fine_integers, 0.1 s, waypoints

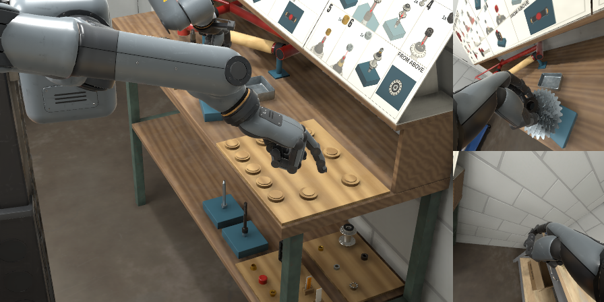R 378 -388 363, 9 -3 -100, 94 -34 9, 0, tips 35 77 95, 30 110 121, 6 40 65, -13 38 60. L 446 429 162, 0 0 -100, -55 -84 0, 33, tips 17 -20 124, 26 -70 125, 6 -70 125, -13 -42 58. Base. Camera 53 -1368 1094, 19 81 -56, 97 -22 0
37811,-38753,36335,25102,17643,820,0,3473,7674,9454,2953,11005,12056,560,3990,6464,-1301,3755,5962,44617,42877,16175,30106,-8953,-25,3345,1703,-2020,12361,2565,-7044,12496,560,-6985,12451,-1346,-4229,5848,0,0,0

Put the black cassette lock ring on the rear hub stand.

37789,-38809,36334,25104,17645,828,0,3477,7668,9450,2936,10951,12032,560,3992,6455,-1282,3759,5953,44577,42735,16203,28392,-13410,-28,1886,1759,-2632,12297,2558,-6513,12393,560,-6678,12353,-1323,-4150,5888,-4,6,-1
